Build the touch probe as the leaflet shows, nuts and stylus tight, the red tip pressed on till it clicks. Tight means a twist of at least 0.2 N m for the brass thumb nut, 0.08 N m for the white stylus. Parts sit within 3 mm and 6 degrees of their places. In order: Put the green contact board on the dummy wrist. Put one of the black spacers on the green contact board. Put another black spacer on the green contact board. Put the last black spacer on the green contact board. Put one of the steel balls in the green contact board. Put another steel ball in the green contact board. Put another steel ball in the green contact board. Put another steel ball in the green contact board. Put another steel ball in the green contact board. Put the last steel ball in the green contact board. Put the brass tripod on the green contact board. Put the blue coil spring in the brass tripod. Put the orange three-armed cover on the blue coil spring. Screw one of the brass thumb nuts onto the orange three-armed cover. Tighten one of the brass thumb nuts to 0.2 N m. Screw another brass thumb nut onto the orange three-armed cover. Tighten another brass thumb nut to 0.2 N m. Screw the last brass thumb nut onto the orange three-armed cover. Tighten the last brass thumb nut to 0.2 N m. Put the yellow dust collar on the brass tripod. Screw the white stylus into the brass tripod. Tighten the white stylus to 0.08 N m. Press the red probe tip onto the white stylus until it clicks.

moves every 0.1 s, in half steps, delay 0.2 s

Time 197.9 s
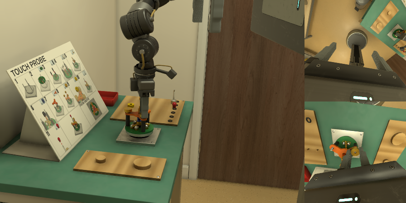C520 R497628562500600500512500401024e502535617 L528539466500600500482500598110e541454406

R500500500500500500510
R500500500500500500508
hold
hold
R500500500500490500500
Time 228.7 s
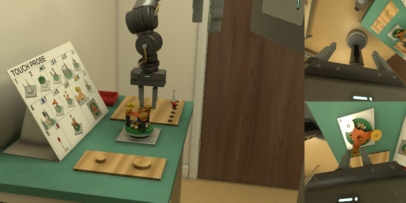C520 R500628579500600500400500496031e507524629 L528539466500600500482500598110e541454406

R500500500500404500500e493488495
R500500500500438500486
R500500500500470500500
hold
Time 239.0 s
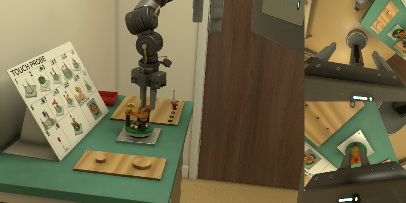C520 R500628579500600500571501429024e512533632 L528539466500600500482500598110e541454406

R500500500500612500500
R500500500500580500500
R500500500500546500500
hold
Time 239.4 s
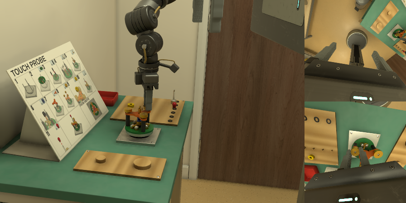C520 R500628579500600500506500400024e512534632 L528539466500600500482500598110e541454406

hold
hold
R500500500500500500510
R500500500500500500508
hold
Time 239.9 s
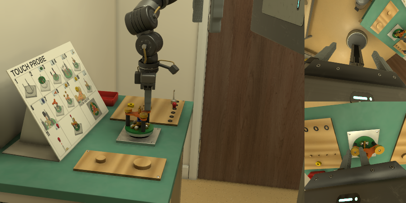C520 R500628579500600500497500400024e512534632 L528539466500600500482500598110e541454406

hold
R500500500500496500500
R502500500500474500500
R502500500500444500500
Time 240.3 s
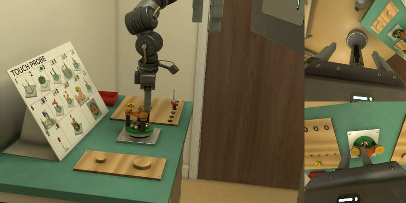C520 R499628579500600500497500400032e512534632 L528539466500600500482500598110e541454406

R500500500500410500500
R500500500500386500500e494488499
R500500500500372500500
R500498498500368500500
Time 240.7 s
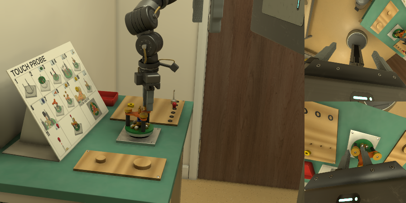C520 R500628579500600500547500412032e512534632 L528539466500600500482500598110e541454406

R500498498500368500500
R500500500500368500500e496488500
R500500500500368500500
R500500500500368500500
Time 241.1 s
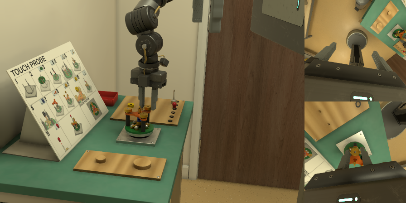C520 R500628579500600500598500478032e511532632 L528538466500600500482500598110e541454406

R502500500500370500500
R500498500500368500500e494488497
R500498500500370500500
R500500500500368500500
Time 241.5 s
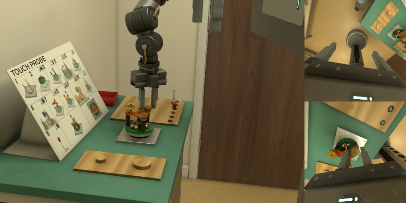C520 R500628579500600500580500561032e510530632 L528539466500600500482500598110e541454406

R500500500500370500500e493488495
R500500500498368500500
R500498500498368500500
R502500500500368500500
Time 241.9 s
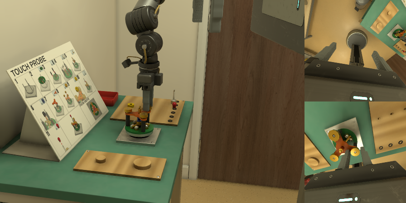C520 R499628579500600500505500600032e509528631 L528538466500600500482500598110e541454406

R500500500500368502500e494488497
R500500500500368500500
R500500500500368500500
R500498498500376500500
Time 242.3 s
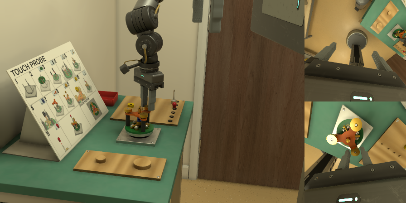C520 R500628579500600500427500568032e508526630 L528539466500600500482500598110e541454406

R500500500500402500500e493488495
R500500500500436500485
R500500500500468500500
hold
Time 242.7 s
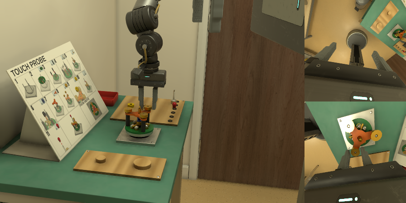C520 R500628579500600500400500506032e507524629 L528538466500600500482500598110e541454406

hold
hold
hold
R500500500500524500500
R500500500500550500490
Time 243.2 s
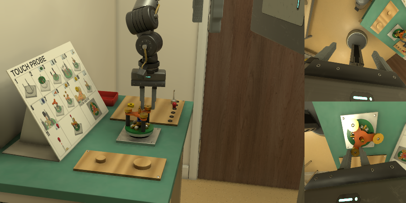C520 R500628579500600500400500503024e507524629 L528539466500600500482500598110e541454406

R500500500500580500500
R500500500500598500500
R500500500500610500500
R500500500500612500500e505506506
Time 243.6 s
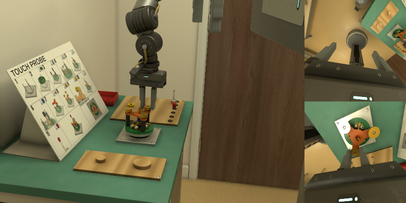C520 R500628579500600500411500546024e508526629 L528539466500600500482500598110e541454406

R500500500500612500500
R500500500500612500500
R500500500500614500500
R500500500500608500500e504506504
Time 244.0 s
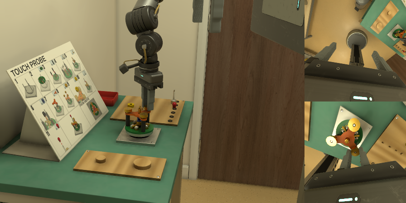C520 R500628579500600500466500594024e509527630 L528539466500600500482500598110e541454406

R500500500500584500500
R500500500500558500500
R500500500500546500500
R500500500500548500500
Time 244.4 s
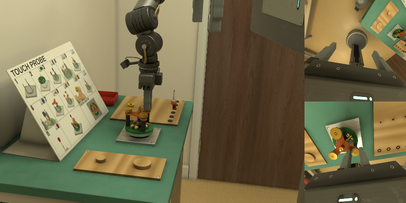C520 R500628579500600500523500597024e509528631 L528538466500600500482500598110e541454406

R500500500500552500500
R500500500500552500500
R500500500500552500500
R500500500500552500500
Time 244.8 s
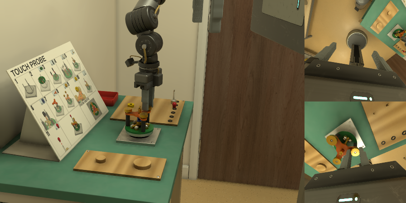C520 R500628579500600500557500582024e510529631 L528539466500600500482500598110e541454406

R500500500500552500500e500502498
R500500498500552500500
R500500498500552500500
R500500498500552500500
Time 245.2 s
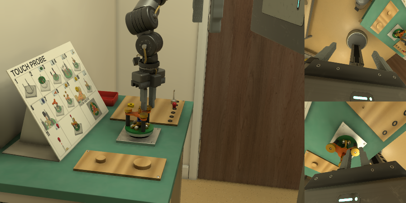C520 R500628579500600500579500562024e510530632 L528539466500600500482500598110e541454406

R500500498500552500500
R500500498500552500500
R500500498500552500500
R500500498500552500500e498498498
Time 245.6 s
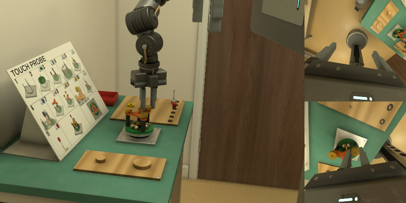C520 R500628579500600500595500531024e511531632 L528539466500600500482500598110e541454406

R500500498500552500500
R500500498500552500500
R500500498500554500500
R500500498500552500500
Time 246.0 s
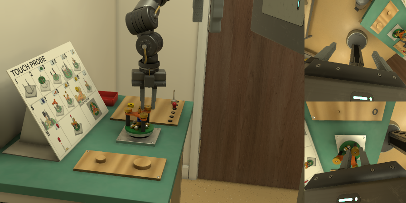C520 R500628579500600500600500497024e511531632 L528539466500600500482500598110e541454406

R500500498500542500500
R500500500500500500500
hold
hold
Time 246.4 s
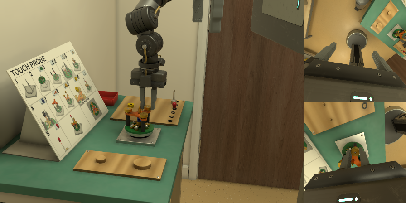C520 R500628579500600500597500477024e511532632 L528539466500600500482500598110e541454406

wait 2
R500500500500498500500
R500500500500506500500
R500500500500514500500
R500500500500520500500
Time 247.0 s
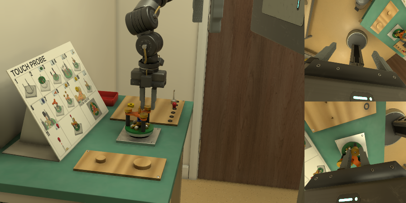C520 R500628579500600500598500478024e511532632 L528539466500600500482500598110e541454406

R500500500500522500500
R500500500500516500500
hold
hold
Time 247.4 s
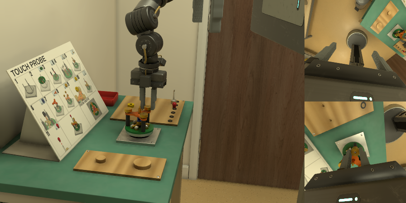C520 R500628579500600500595500469024e511532632 L528539466500600500482500598110e541454406

R500500500500504500510
hold
hold
hold
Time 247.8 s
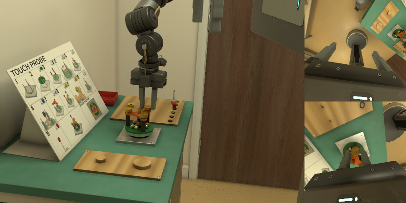C520 R500628579500600500595500467034e511532632 L528539466500600500482500598110e541454406

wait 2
R500476500
R498456504
R493446529500504500500
R485460558500510500500
